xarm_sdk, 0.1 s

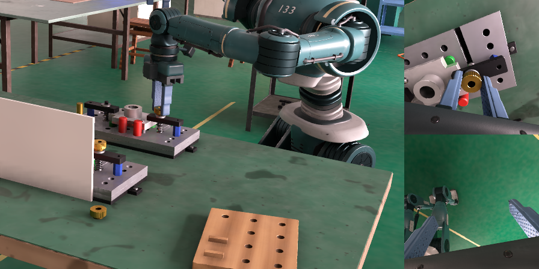R 269 -419 266, 0 0 -100, 0 -100 0, 110. L 463 76 92, 0 0 -100, -13 99 0, 29. Base. Camera 1076 1418 539, -45 -83 -33, -89 45 8
right.set_servo_cartesian([269.1, -419.1, 266.3, 180.0, 0.0, 0.0])
right.set_gripper_position(850)
left.set_servo_cartesian([463.0, 75.9, 92.1, -179.9, -0.2, -172.5])
left.set_gripper_position(223)
base.move(0.0, 0.0, 0.0)

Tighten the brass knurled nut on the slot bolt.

right.set_servo_cartesian([268.9, -419.3, 266.2, 180.0, 0.0, 0.0])
left.set_servo_cartesian([462.9, 75.8, 92.2, -179.9, -0.2, -199.5])
left.set_gripper_position(0)
